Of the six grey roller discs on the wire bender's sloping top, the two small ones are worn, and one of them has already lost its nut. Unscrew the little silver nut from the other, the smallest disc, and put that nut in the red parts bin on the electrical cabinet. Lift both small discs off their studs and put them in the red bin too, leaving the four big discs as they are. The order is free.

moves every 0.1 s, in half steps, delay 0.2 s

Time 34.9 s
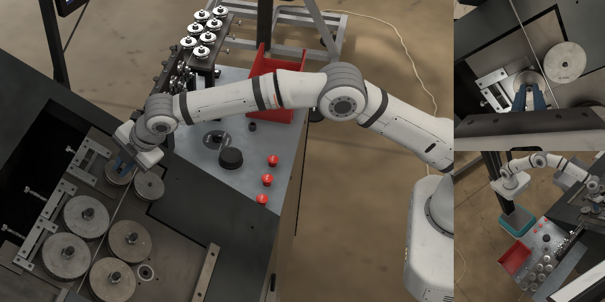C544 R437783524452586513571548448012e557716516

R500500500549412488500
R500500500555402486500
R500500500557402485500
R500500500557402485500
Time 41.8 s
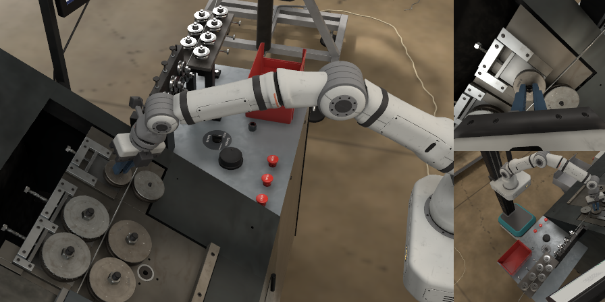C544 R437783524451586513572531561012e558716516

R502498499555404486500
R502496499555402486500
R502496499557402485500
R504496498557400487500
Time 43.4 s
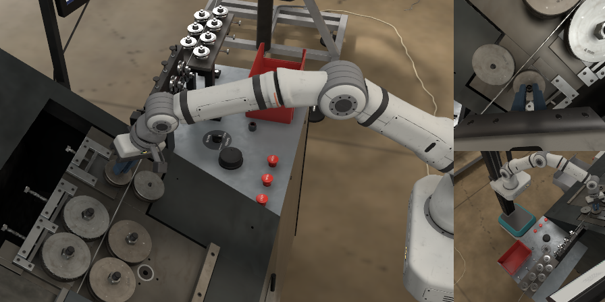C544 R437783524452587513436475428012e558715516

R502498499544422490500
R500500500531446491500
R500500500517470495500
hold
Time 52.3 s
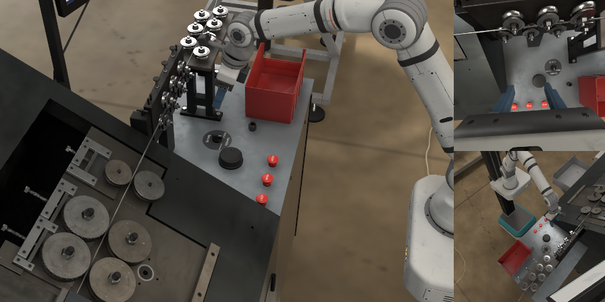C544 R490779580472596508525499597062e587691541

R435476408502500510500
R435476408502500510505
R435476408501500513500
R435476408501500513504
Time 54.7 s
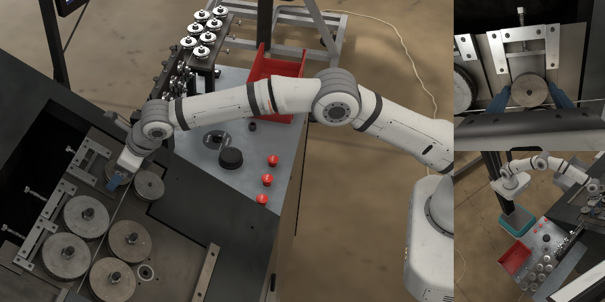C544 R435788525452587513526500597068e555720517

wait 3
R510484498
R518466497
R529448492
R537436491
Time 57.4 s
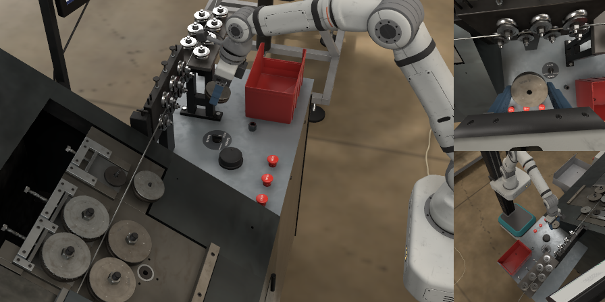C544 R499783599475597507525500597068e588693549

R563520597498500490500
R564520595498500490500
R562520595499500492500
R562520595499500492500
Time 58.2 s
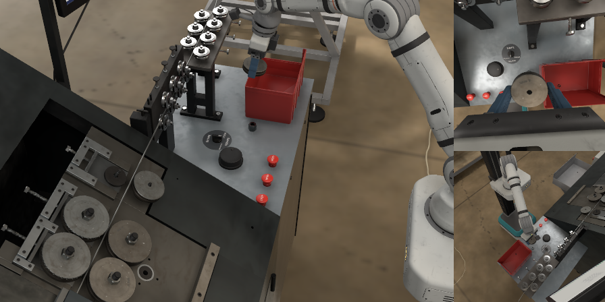C544 R525792640488599503525500597068e591705572

R564518595499500492500
R562520595499500492500
R561520594499500492500
R559520588498500490500
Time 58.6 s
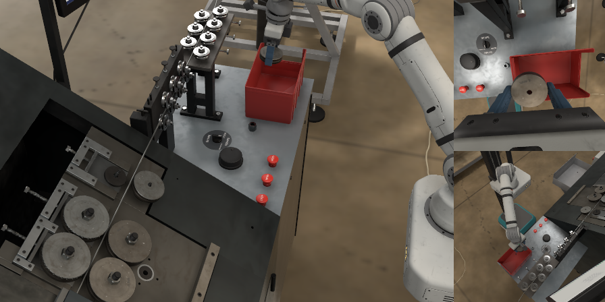C544 R538797660494600501525500597068e593717585

R547514571499500492500
R532510550500500496500
R517502525
hold
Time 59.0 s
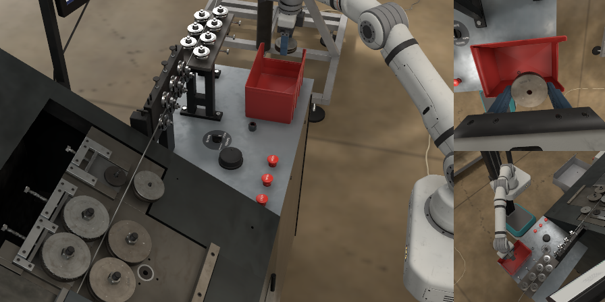C544 R547801675500600499525501597068e595732596

hold
hold
hold
R500520500
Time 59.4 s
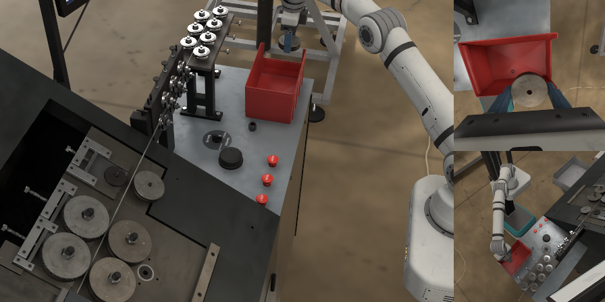C544 R548801677500600500525500597068e595733596

R500548500
R500582500
R500600500
R502610499
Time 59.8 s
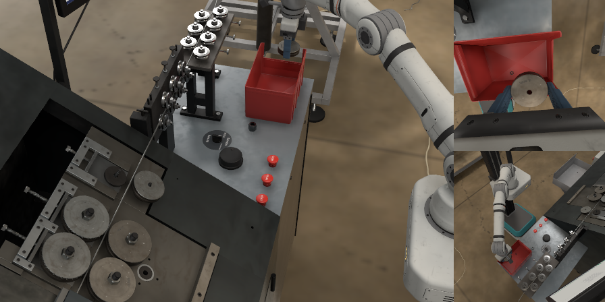C544 R548814677500600500525500597068e594736597

R502610499
R502602499
R502590499
R500564500
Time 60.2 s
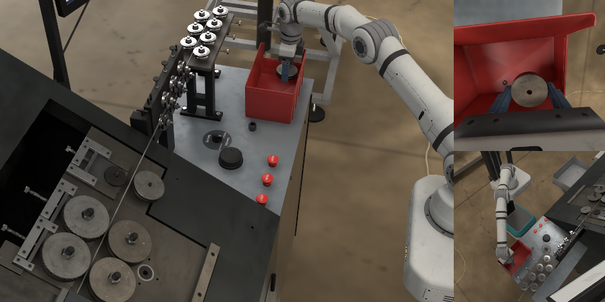C544 R548838677500600500525500597068e593746600

R500538500
R500514500
R501504497500500500514
R502498499500500500508
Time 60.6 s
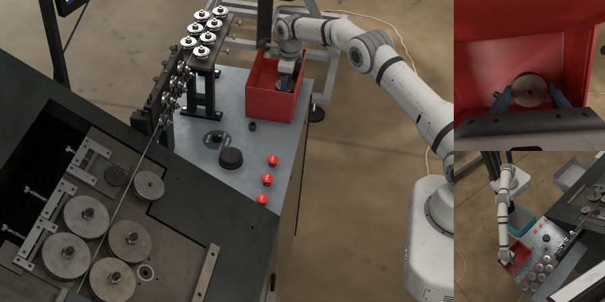C544 R548846677500600500525500597068e592753602

hold
hold
hold
R499500498
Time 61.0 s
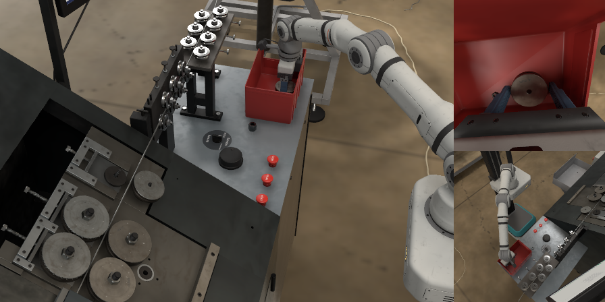C544 R548845677500600500525500597076e592753602

hold
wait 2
R500476500
R500448500
R500418500
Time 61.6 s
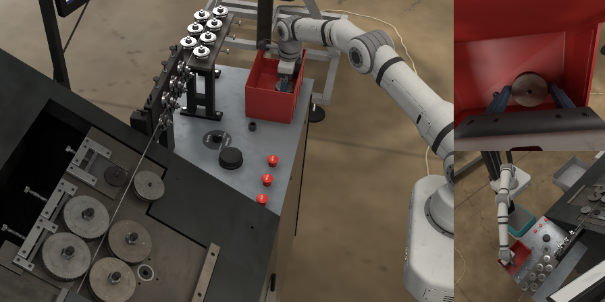C544 R548844677500600500525500597076e592752601

R502400499
R502390499
R501388497
R495390489
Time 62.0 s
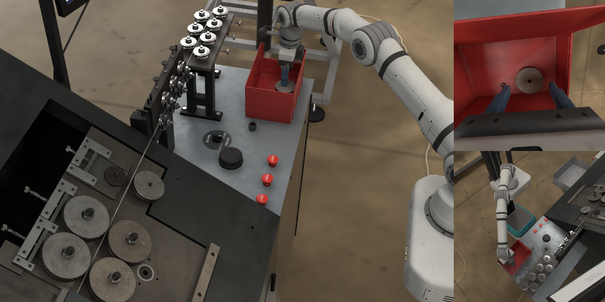C544 R548824677500600500525500597076e593741599

R488394477501500502504
R475410452500500504500
R464428430500500506500
R453452415501500508500
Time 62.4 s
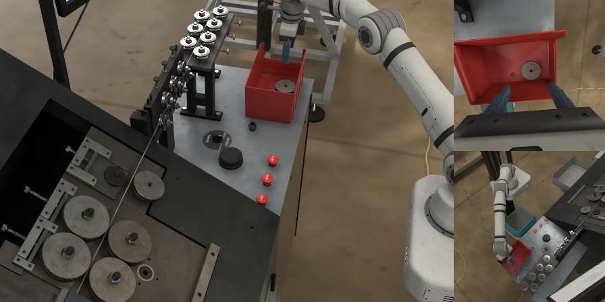C544 R546803672498600501525500597080e594727593

R450470406501500508500
R450480402501500508500
R447482401501500508500
R447484401502500510504
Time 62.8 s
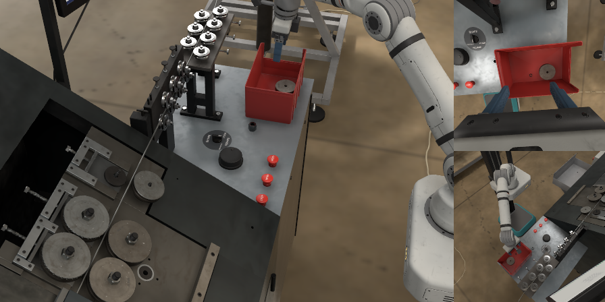C544 R536795653492600502525500597080e594710580

R447484401502500510503
R448484403502500510500
R448484403502500510503
R448484403501500508500
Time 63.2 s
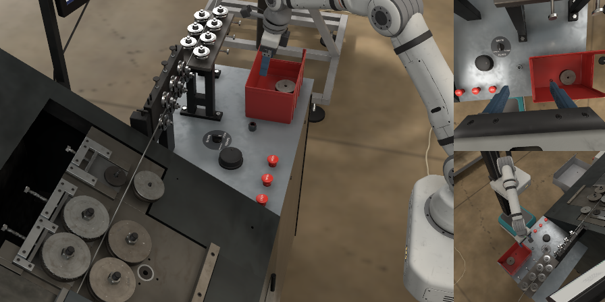C544 R526792634486599504525499597083e593699567

R449482400501500508503
R449484400502500510500
R447484401502500510500
R448484403500500511500
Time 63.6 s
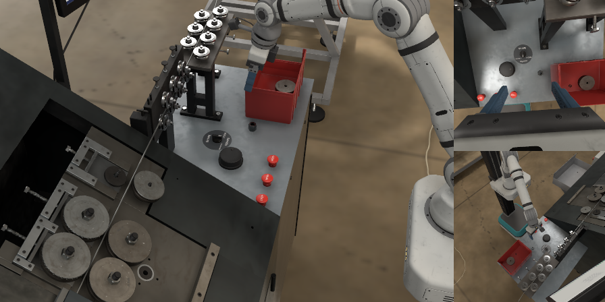C544 R515789613480598506525499597086e592693555

R448484403500500511500
R450484402502500510500
R449482400501500508504
R447482401501500508500
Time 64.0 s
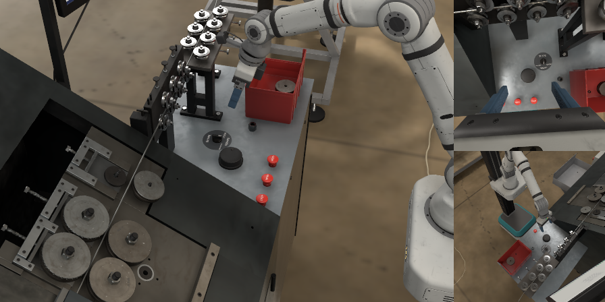C544 R502785590472596508525500597086e592689544

R448484403502500510505
R448484403502500510500
R450484402502500510500
R448482403502500510500
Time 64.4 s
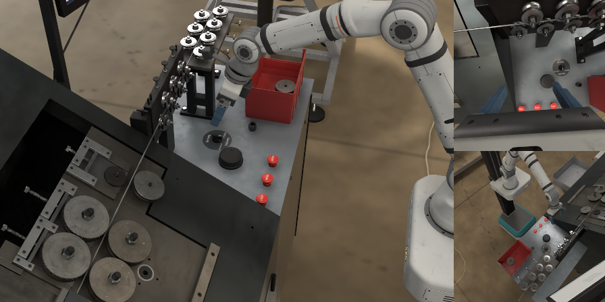C544 R491782569466594510526499597091e590687535

R449484400501500508503
R447484401500498511500
R447484401500498511500
R450482402502500510500
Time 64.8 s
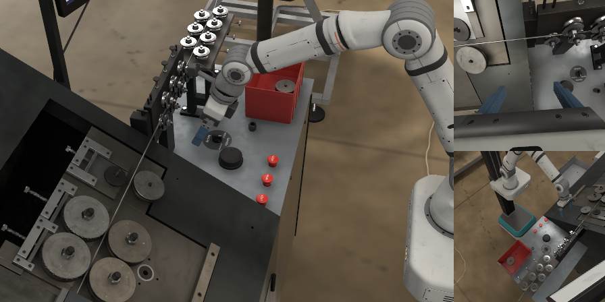C544 R482779551461591511526499597094e588687526

R448486403502500510503
R442500409501500508500
R437518422501500508500
R437550455
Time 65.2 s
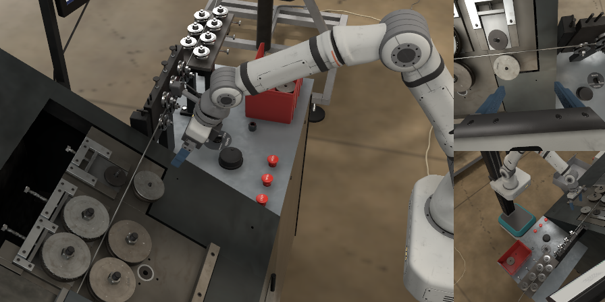C544 R469776528454588512525500597097e583690518

R442576486502500504500
R450580506
R459568511
R473550509
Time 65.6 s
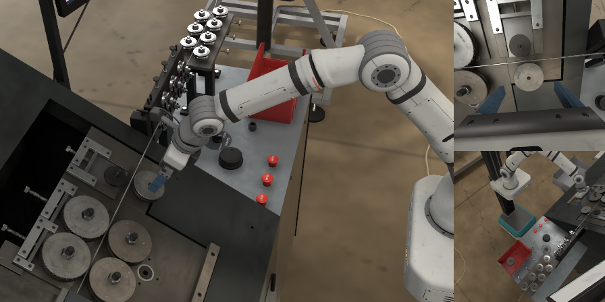C544 R458788522452586513526500597097e570700515

R483534507
R491516504
hold
hold
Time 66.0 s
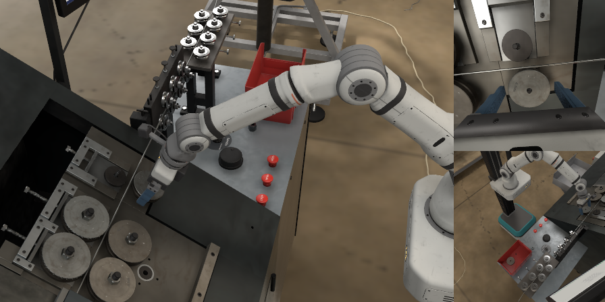C544 R452797524451586513526500597097e565706516

R502500499500500500474
hold
R500500500
hold
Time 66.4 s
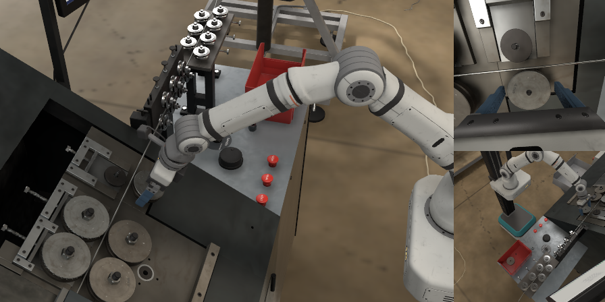C544 R452798524451586513526500597088e565706516

hold
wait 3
R508484499
R518468497
R529450492
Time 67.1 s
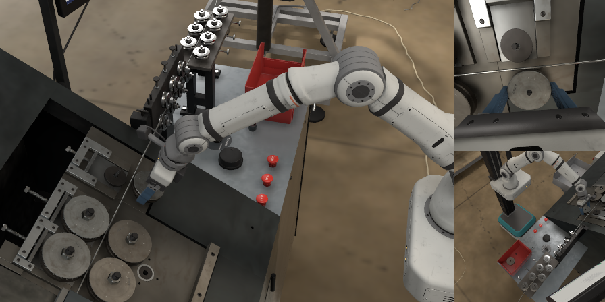C544 R452798524451586513526500597079e565706516

R535436492
R546422491
R553410497
R565418525498500496500
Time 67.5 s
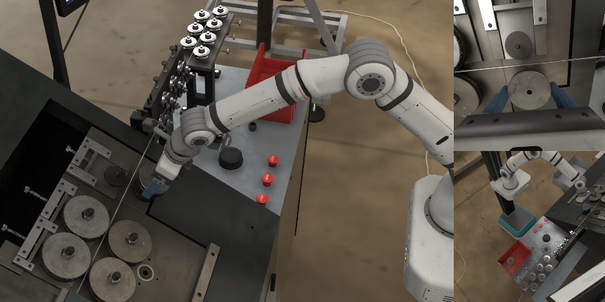C544 R458788523452587513526500597079e573698515

R566444559498500494500
R558480586496500491500
R551504600498500490500
R550514603498500490500
